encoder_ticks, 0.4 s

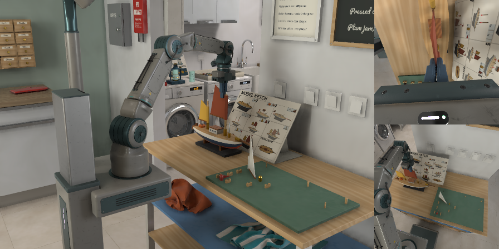R joints -22 35 -11 66 6 80 -80, 635 156 286, 0 0 -100, 100 2 0, 2. Torso joints 553. Camera -511 -1269 671, 53 80 -28, 84 -55 0
1802,2442,1920,2802,2121,2955,1139,2,553

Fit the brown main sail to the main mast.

1803,2456,1928,2866,2121,2876,1136,0,553
